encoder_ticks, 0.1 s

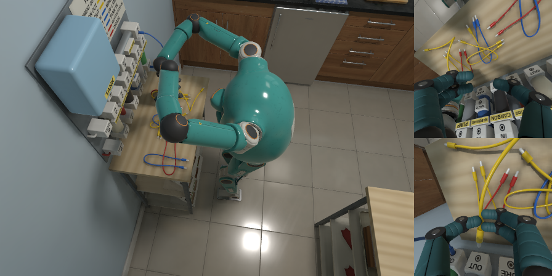R joints 99 51 -78 104 92 -100 -9, 442 -157 985, 1 -28 -96, 12 95 -27, 0, tips 0 -11 130, 12 6 132, -12 4 130. L joints 137 56 -96 114 -64 67 136, 395 28 1131, 21 -15 -97, 58 82 0, 30, tips 0 25 129, 12 -23 130, -12 -23 131. Torso joints 475. Base. Camera 94 749 2109, 7 -48 -88, -99 -15 0
3178,2629,1155,3235,3094,910,1940,0,0,-11,130,12,6,132,-12,4,130,3607,2683,954,3342,1319,2812,3591,30,0,25,129,12,-23,130,-12,-23,131,475,0,0,2048

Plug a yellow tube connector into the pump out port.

3166,2619,1136,3193,3041,920,1824,0,0,-4,126,12,0,128,-12,-1,128,3606,2683,954,3342,1320,2812,3591,31,0,25,130,12,-23,130,-12,-24,131,475,0,0,2048
